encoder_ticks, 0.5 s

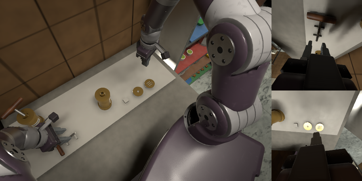R joints 36 27 35 97 0 21 -30, 353 -398 191, 0 0 -100, -9 -100 0, 0. L joints -8 66 17 70 39 41 44, 485 37 94, -16 -39 -91, 93 -37 0, 33. Torso joints 897. Base. Camera 185 44 822, 19 -42 -89, -86 -50 5
2452,2354,2450,3147,2046,2289,1705,0,1957,2795,2243,2839,2486,2512,2548,33,897,0,0,2048

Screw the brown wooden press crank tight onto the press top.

2452,2354,2450,3148,2046,2289,1705,0,1957,2901,2236,2754,2497,2500,2534,33,897,0,0,2048
